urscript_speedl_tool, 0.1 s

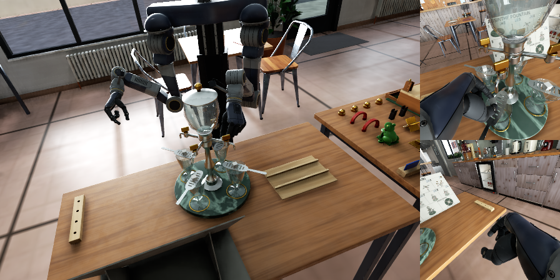R -463 586 972, 50 71 -50, -70 -1 -71, 16, tips 15 25 124, 15 69 126, 6 43 74, -10 40 66, -22 39 59. L -7 593 786, -44 88 -16, -33 0 94, 4, tips 16 -33 124, 16 -59 126, 7 -44 65, -10 -43 57, -22 -41 52. Base. Camera 765, -6 61 79, 99 10 0

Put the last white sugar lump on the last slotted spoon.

speedl(in_tool([0.000, 0.000, 0.000, 0.00, 0.00, 0.00]), a=5) # right
rq_move(214) # right
set_thumb([0.000, 0.000, 0.000]) # right
set_index([0.000, 0.000, 0.000]) # right
set_middle([0.000, 0.000, 0.000]) # right
set_ring([0.000, 0.000, 0.000]) # right
set_little([0.000, 0.000, 0.000]) # right
speedl(in_tool([0.007, 0.007, 0.010, 0.00, 0.00, 0.00]), a=5) # left
rq_move(255) # left
set_thumb([0.000, 0.000, 0.000]) # left
set_index([0.000, 0.000, 0.000]) # left
set_middle([0.000, 0.000, 0.000]) # left
set_ring([0.000, 0.000, 0.000]) # left
set_little([0.000, 0.000, 0.000]) # left
set_base([0.000, 0.000, 0.00])
